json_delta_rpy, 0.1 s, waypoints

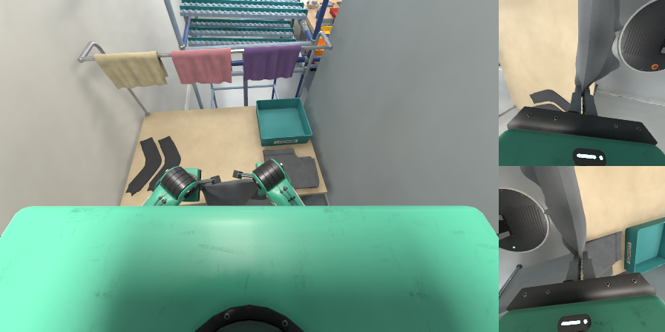R 378 -48 276, 31 2 -95, 95 8 31, 6. L 357 200 274, 32 3 -95, -95 2 -32, 4. Base. Head 0 62. Camera 117 1 900, 47 0 -88, 0 -100 0

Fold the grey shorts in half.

{"right": {"position": {"x": -14.0, "y": -2.0, "z": -28.0}, "rotation": {"roll": -0.2, "pitch": 1.1, "yaw": 0.1}, "grip": 0.04}, "left": {"position": {"x": -15.0, "y": 0.0, "z": -25.0}, "rotation": {"roll": -0.5, "pitch": 1.4, "yaw": 0.0}, "grip": 0.05}, "base": {"forward": -0.1, "left": -0.1, "turn_left": 0.0}, "head": {"pan": -0.9, "tilt": -0.2}}
